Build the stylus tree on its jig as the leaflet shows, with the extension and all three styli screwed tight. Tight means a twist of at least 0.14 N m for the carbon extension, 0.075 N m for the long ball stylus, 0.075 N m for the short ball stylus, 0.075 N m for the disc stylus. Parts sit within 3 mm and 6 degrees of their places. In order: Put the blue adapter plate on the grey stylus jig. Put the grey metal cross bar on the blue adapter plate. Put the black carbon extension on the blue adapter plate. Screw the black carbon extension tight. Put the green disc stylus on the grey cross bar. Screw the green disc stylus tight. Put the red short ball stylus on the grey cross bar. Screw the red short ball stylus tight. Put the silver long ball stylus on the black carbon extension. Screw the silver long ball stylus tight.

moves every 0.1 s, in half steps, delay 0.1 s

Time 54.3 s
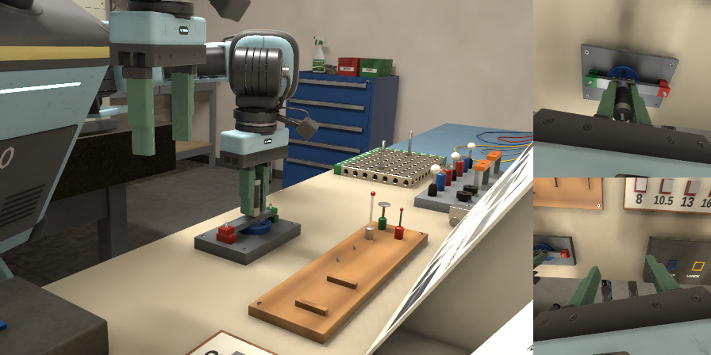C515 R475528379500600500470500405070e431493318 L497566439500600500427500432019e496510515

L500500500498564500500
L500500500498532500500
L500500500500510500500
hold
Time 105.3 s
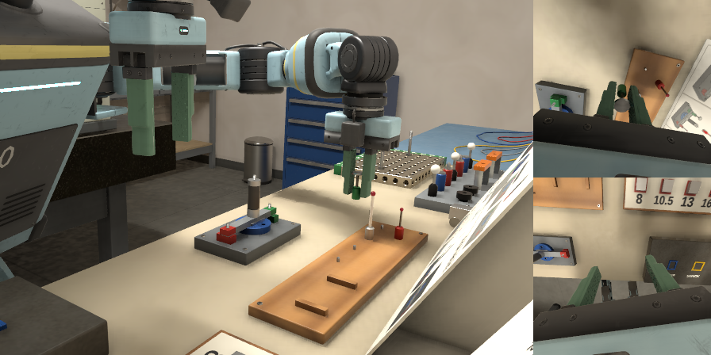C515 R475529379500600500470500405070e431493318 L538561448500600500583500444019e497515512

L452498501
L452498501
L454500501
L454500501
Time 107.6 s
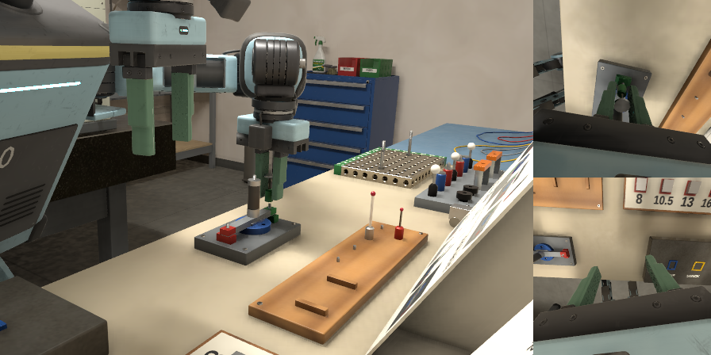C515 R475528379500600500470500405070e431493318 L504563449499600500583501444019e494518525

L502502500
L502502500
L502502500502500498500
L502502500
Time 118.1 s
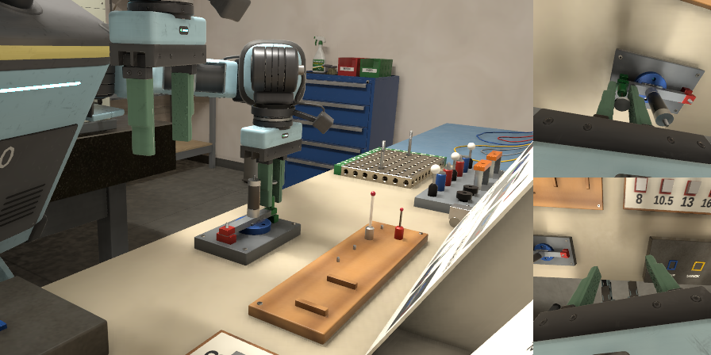C515 R475528379500600500470500405070e431493318 L504566449501600500433501426020e494522524

L500500500500528500500
hold
hold
L500500500500500500512
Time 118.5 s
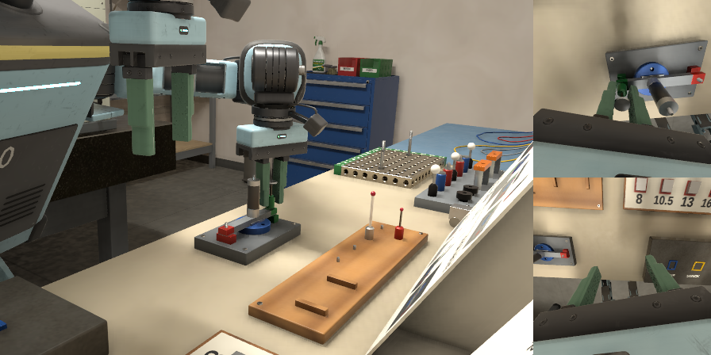C515 R475528379500600500470500405070e431493318 L504566449501600500419501441020e494522524

hold
hold
hold
hold
L500500500500478500500
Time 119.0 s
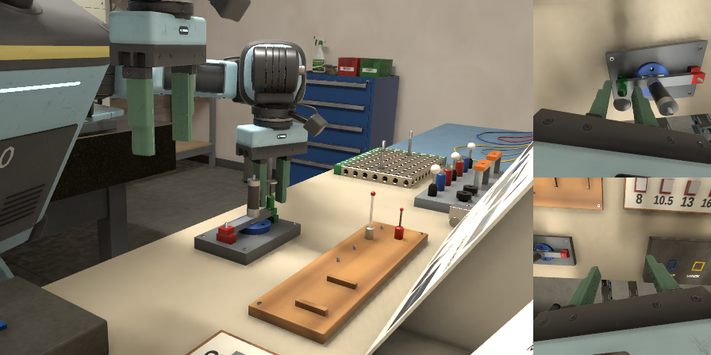C515 R475528379500600500470500405070e431493318 L504566449501600500419501441032e494522524

L500500500500438500500
L500500500500410500500
L500500500500402500500
L502500500500400500500
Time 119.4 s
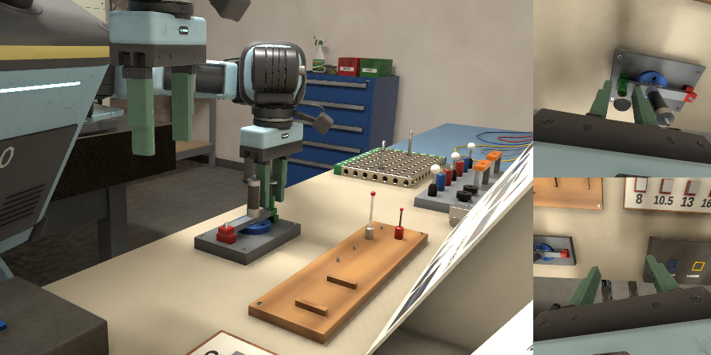C515 R475528379500600500470500405070e431493318 L504566449501600500448501414032e494523524

L502500500500400500500
L500500500500400498500
L500500500500400498500
L500500500500400500500
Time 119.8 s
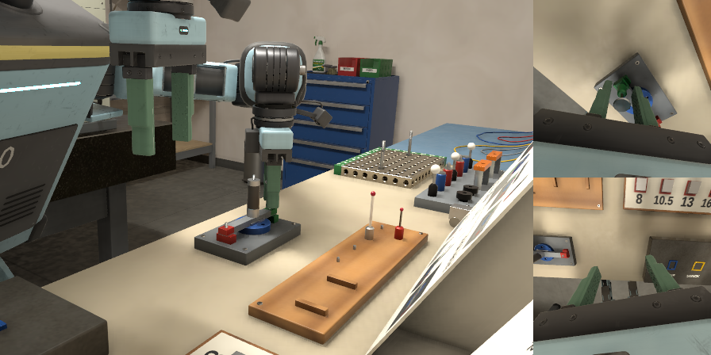C515 R475528379500600500470500405070e431493318 L504566449501600500529500404032e494525524

L500500500498400500500
L500500498498400500500
L500500500500400500500
L500500500500400500500
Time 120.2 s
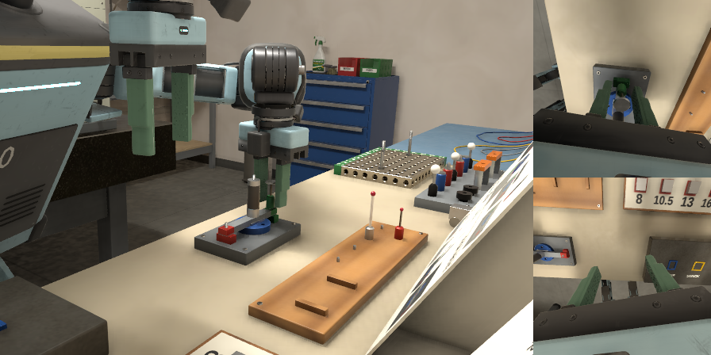C515 R475528379500600500470500405070e431493318 L504566448501600500586499449032e494526523

L498500500500400500500
L498500500500400500500
L500500498500400500500
L502500498500400500500
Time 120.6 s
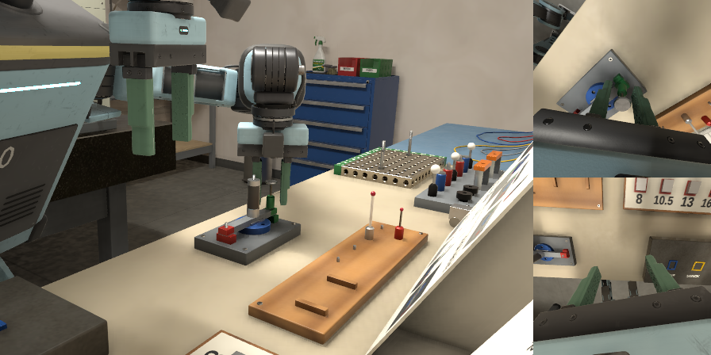C515 R475528379500600500470500405070e431493318 L504566449501600501598499522032e494528523

L500500500500430500500
L500500502500470500500
hold
hold
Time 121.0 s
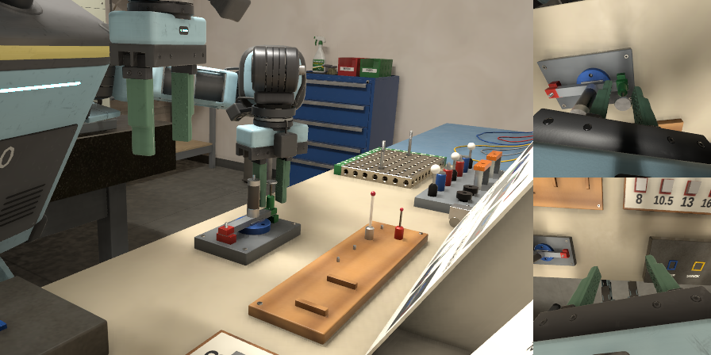C515 R475528379500600500470500405070e431493318 L504566448500600501580499559032e494528523

hold
L500500500500500500497
hold
L500500500500502500497
hold
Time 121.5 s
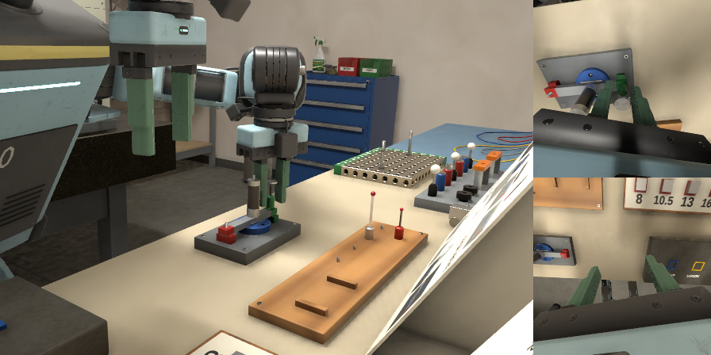C515 R475528379500600500470500405070e431493318 L504566449500600501580499559025e494528523

L500500500500500500497
hold
L500500500500500500497
hold
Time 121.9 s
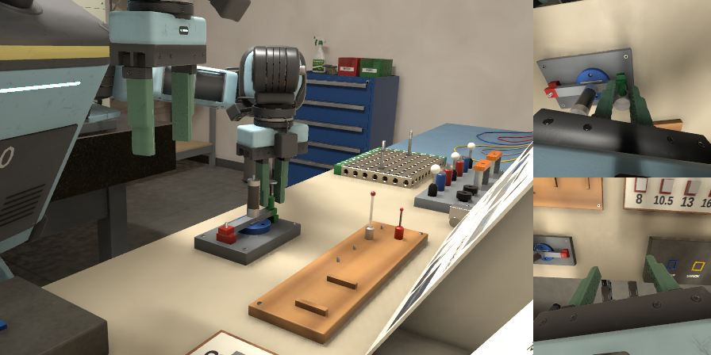C515 R475528379500600500470500405070e431493318 L504566449500600501581499559020e494528523

L500500500500500500497
hold
L500500500500500500497
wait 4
L500500500500510500500
L500500500500540500500
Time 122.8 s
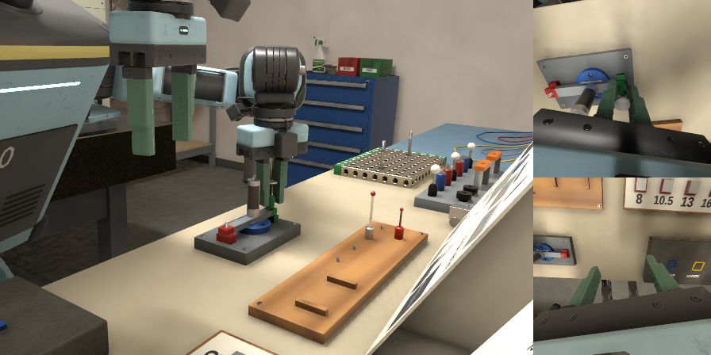C515 R475528379500600500470500405070e431493318 L504566449500600501582499557020e494528523

L500500500500566500500
L500500500500578500500
L500500500500580500500
L500500500500580500500
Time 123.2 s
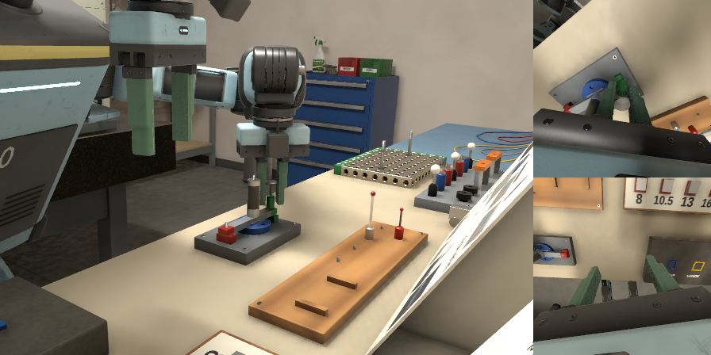C515 R475528379500600500470500405070e431493318 L504566448501600500600499506020e494528523

L500500502500580500500
L500500502500580500500
L500500500500580500500
L500500500502578500500
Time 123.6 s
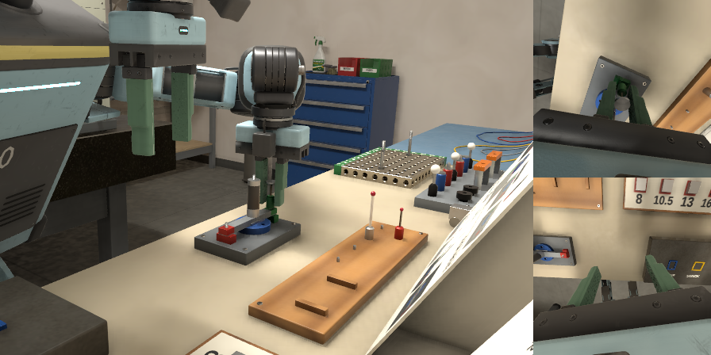C515 R475528379500600500470500405070e431493318 L504566449501600500586499448020e494528523

L500500500502578500500
L500500500500580500500
L500500500500580500500
L500500502500580500500
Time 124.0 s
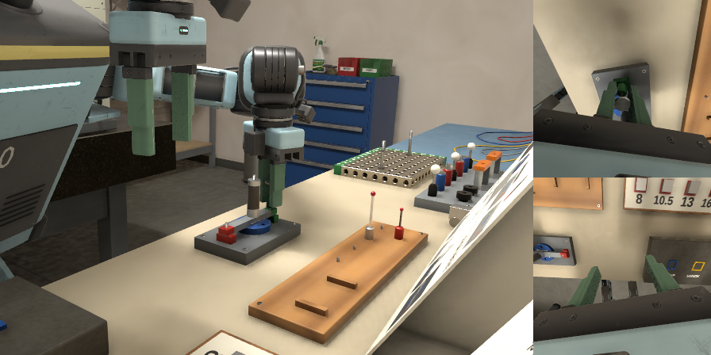C515 R475528379500600500470500405070e431493318 L504566449501600500543500410020e494528523

L500500502500580500500
L500500502502580500500
L500500500502580500500
L500500500500580500500
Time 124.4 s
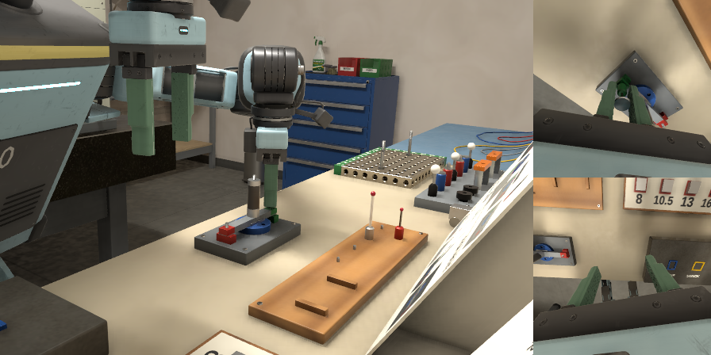C515 R475528379500600500470500405070e431493318 L504566449501600500484500401020e494528523

L500500500500580502500
L500500500502580500500
L500500500502580500500
L500500500500570500500
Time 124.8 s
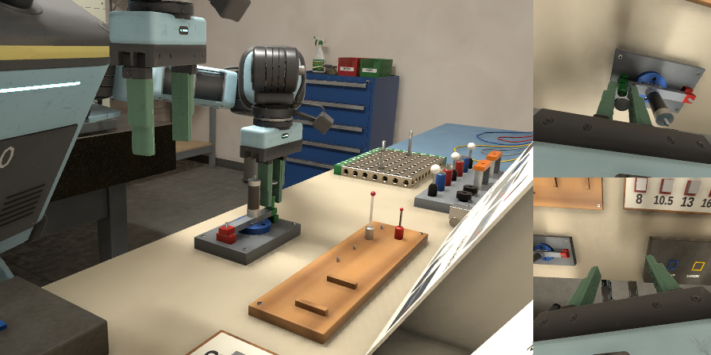C515 R475528379500600500470500405070e431493318 L504566449501600500431501428020e494528523

L500500500500540500500
hold
hold
L500500500500500500512
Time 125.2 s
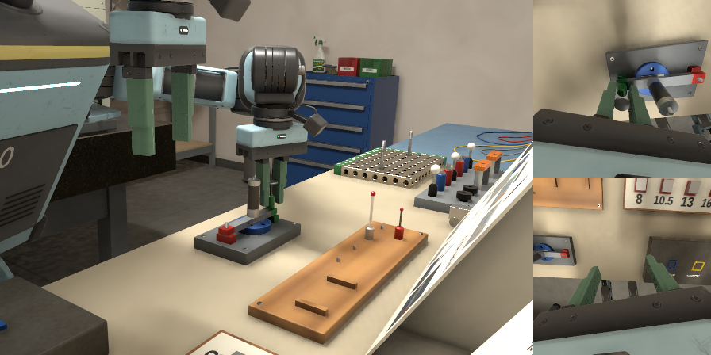C515 R475528379500600500470500405070e431493318 L504566449501600500419501441020e494528523

hold
hold
hold
hold
L500500500500488500500
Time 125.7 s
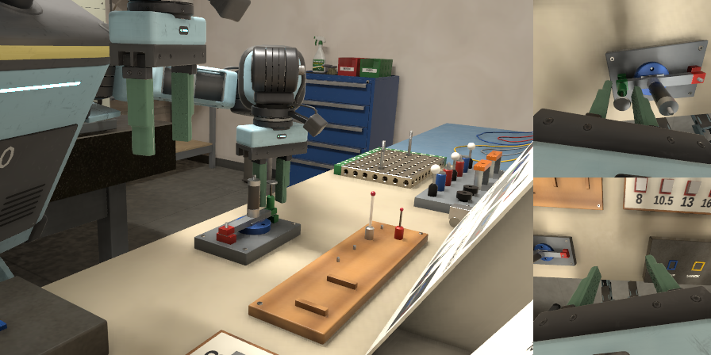C515 R475528379500600500470500405070e431493318 L504566449501600500419501441032e494528523

L500500500500450500500
L500500500500416500500
L500500500500402500500
L500500500500400500500
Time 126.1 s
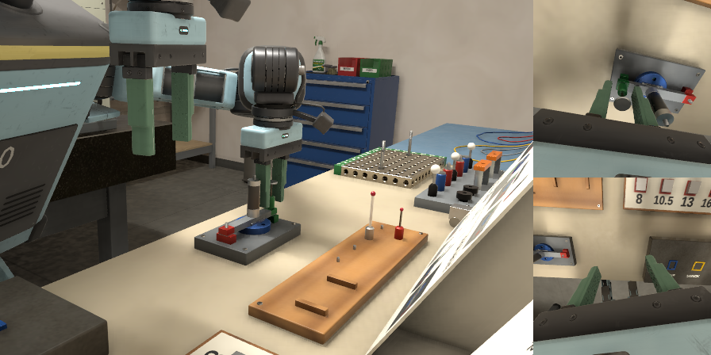C515 R475528379500600500470500405070e431493318 L504566449501600500460501408032e494529523

L500500500500400500500
L500500500500400500500
L500500500500400498500
L500500500500400498500
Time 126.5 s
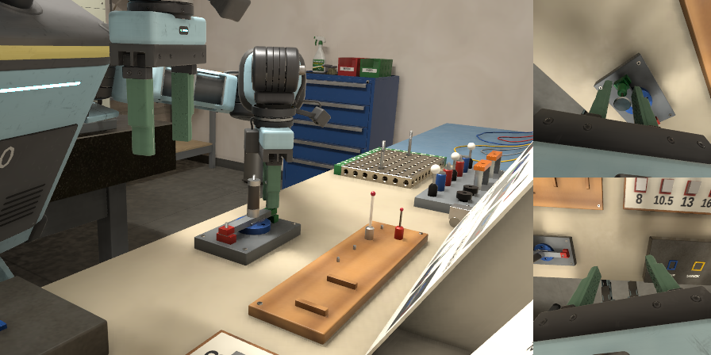C515 R475528379500600500470500405070e431493318 L504566449501600501533500406032e494531522

L500500500498400500500
L502500500498400500500
L502500500500400500500
L500500500500400500500
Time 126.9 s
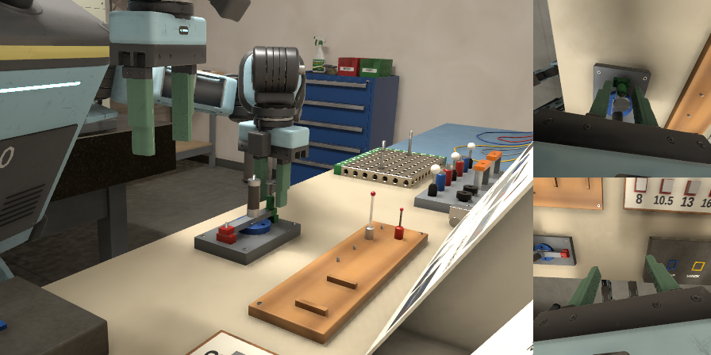C515 R475528379500600500470500405070e431493318 L504566449501600500588500453032e493533522

L498500500500400500500
L498500500500400500500
L500502498500402500500
L500500498500402500500
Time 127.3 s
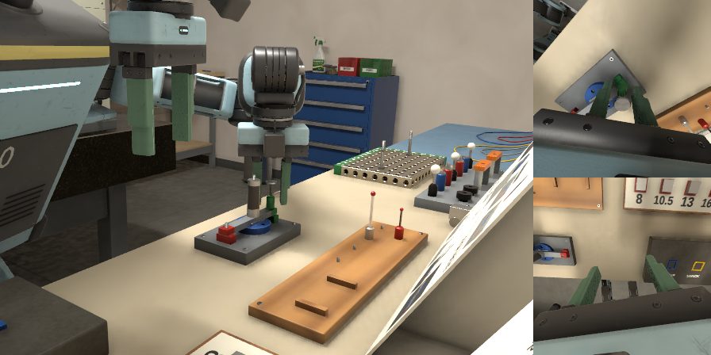C515 R475528379500600500470500405070e431493318 L504566449500600501597499526032e493535521

L500500500498420500500
L500500502498456500500
L500500502500488500500
L500500500
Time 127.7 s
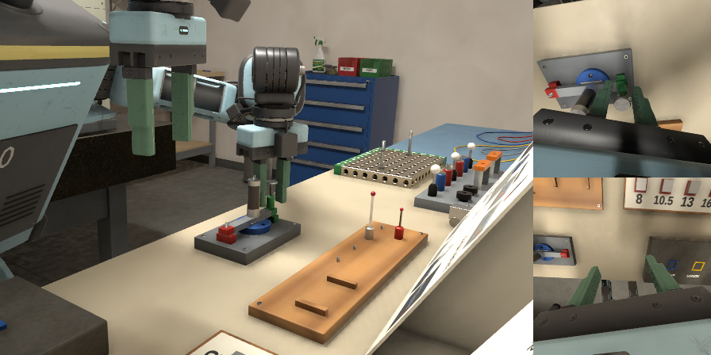C515 R475528379500600500470500405070e431493318 L504566449500600500580500559032e493536521

hold
hold
L500500500500500500497
hold
L500500500500500500497
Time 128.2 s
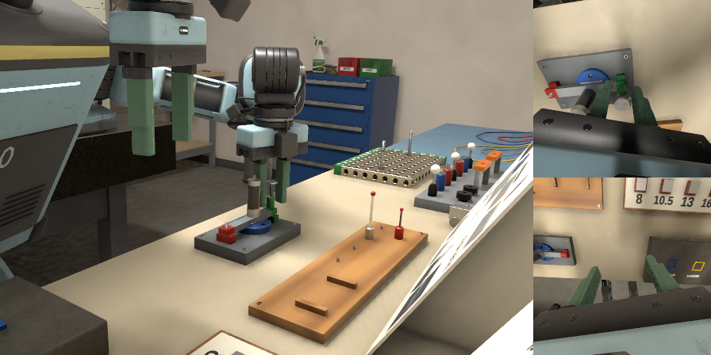C515 R475528379500600500470500405070e431493318 L504566449500600500581500559028e493536520

hold
L500500500500500500497
hold
L500500500500500500497
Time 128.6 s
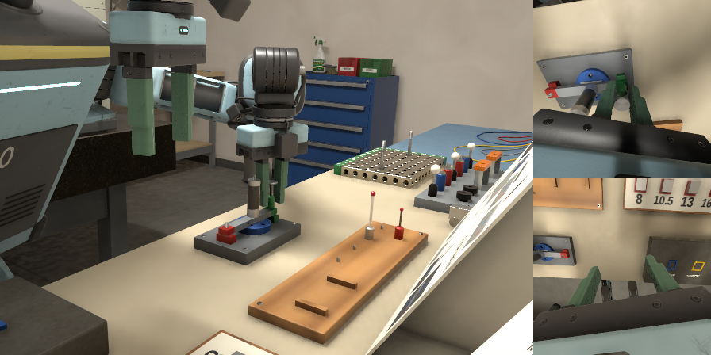C515 R475528379500600500470500405070e431493318 L504566449500600500581500559022e493536520

hold
L500500500500500500497
hold
L500500500500500500497
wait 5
L500500500500516500500
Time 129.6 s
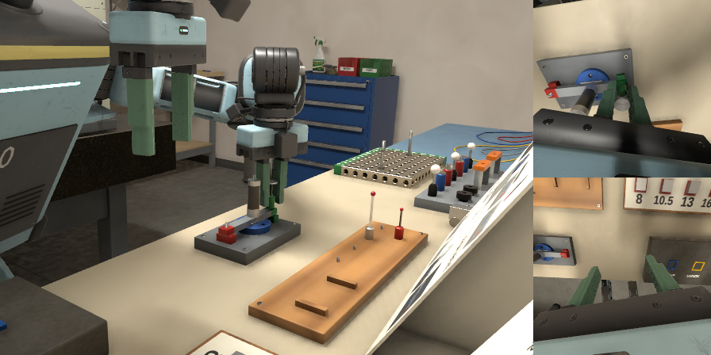C515 R475528379500600500470500405070e431493318 L504566449500600500581500559020e493536520

L500500500500546500500
L500500500500570500500
L500500500500580500500
L500500500500580500500
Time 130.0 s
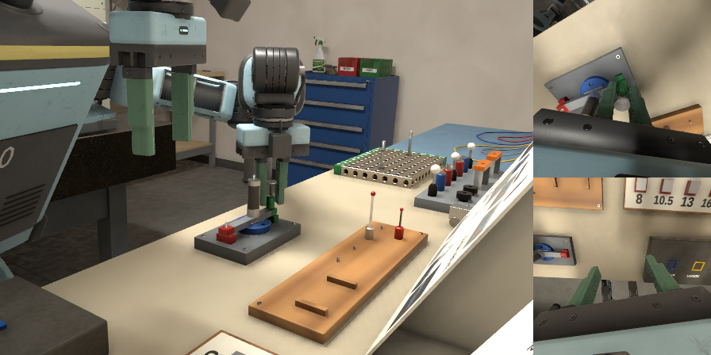C515 R475528379500600500470500405070e431493318 L504566449500600500598500518020e493536521

L500500500502580500500
L500500500502580500500
L500500500500580500500
L500500500500580500500
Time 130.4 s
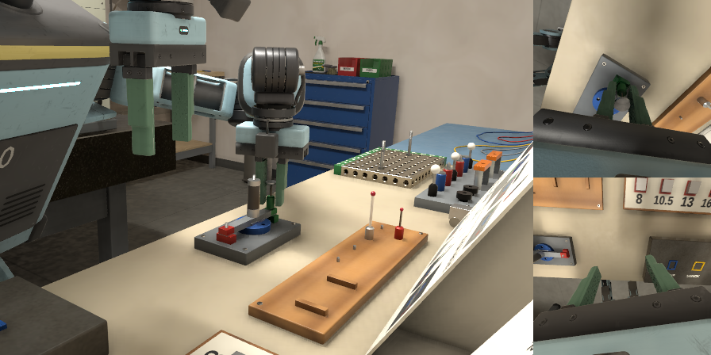C515 R475528379500600500470500405070e431493318 L504566449501600500592500460020e493535521

L500500500500580500500
L500500500500580500500
L500500500500580500500
L500500500502580500500
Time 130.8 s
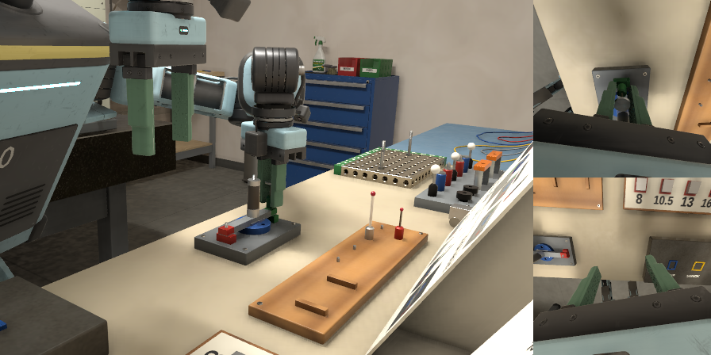C515 R475528379500600500470500405070e431493318 L504566449501600500553500415020e493534522

L500500500502580500500
L500500500500580500500
L500500500500580500500
L500500500500580500500
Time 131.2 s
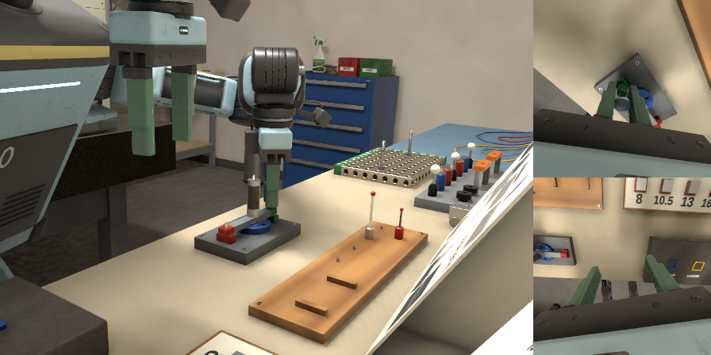C515 R475528379500600500470500405070e431493318 L504566449501600500496500400020e493533522

L500500500502580500500
L500500500502580500500
L500500500500580500500
L500500500500578502500
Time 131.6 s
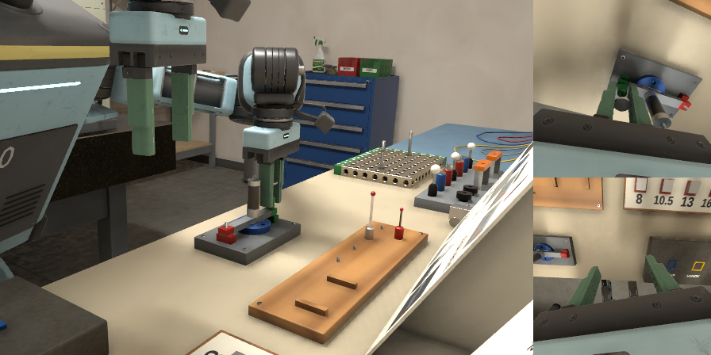C515 R475528379500600500470500405070e431493318 L504566448501600500440501420020e493533522

L500500500502564500500
L500500500500534500500
hold
L500500500500500500500
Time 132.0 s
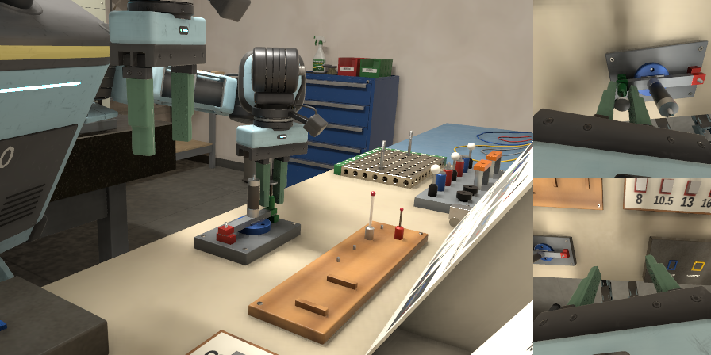C515 R475528379500600500470500405070e431493318 L504566448501600500419501441020e493532522

hold
L500500500500500500512
hold
hold
hold
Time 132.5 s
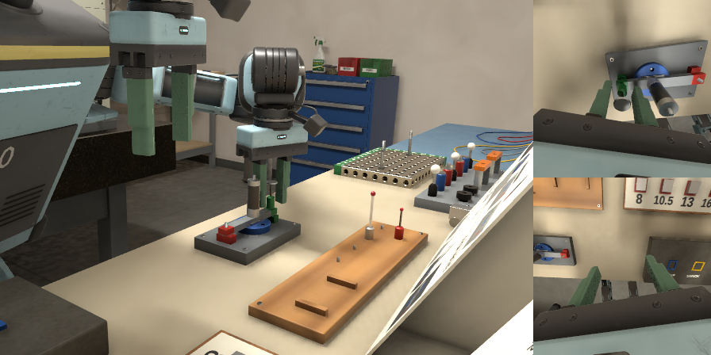C515 R475528379500600500470500405070e431493318 L504566448501600500419501441032e493532522

hold
L500500500500482500500
L500500500500442500500
L500500500500412500500
L500500500500402500500
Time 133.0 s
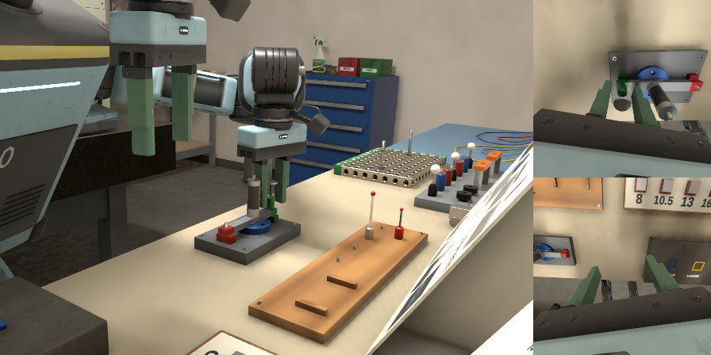C515 R475528379500600500470500405070e431493318 L504566448501600500432501427032e493533522

L500500500498400500500
L500500500498400500500
L500500500500400500500
L500500500500400500500
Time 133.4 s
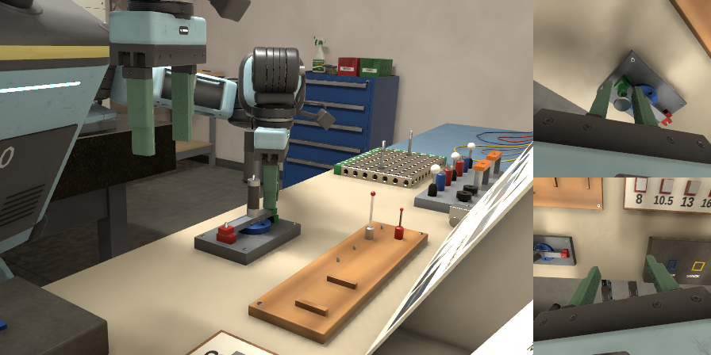C515 R475528379500600500470500405070e431493318 L504566449501600500509500400032e493535521

L500500500500400500500
L498500500500400500500
L500500498500400500500
L500500500500400500500
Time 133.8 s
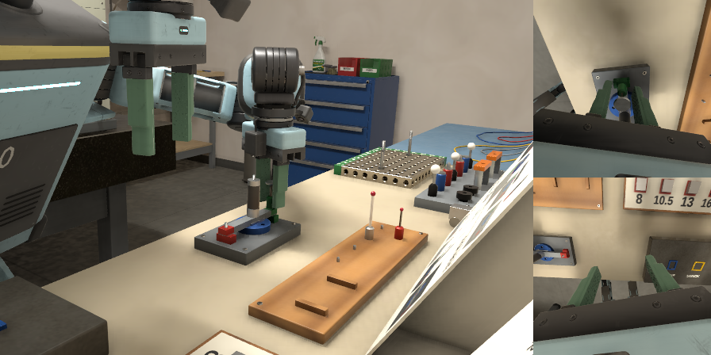C515 R475528379500600500470500405070e431493318 L504566449501600500574500433032e493537520

L500502500500400500500
L500500500500400500500
L500500500500400500500
L500500500500400500500
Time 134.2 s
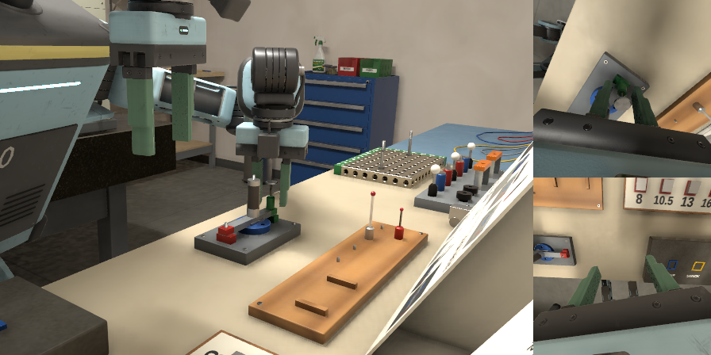C515 R475528379500600500470500405070e431493318 L504566449501600501600499500032e492540519

L500500500500400500500
L500500502500426500500
L500500502500466500500
hold
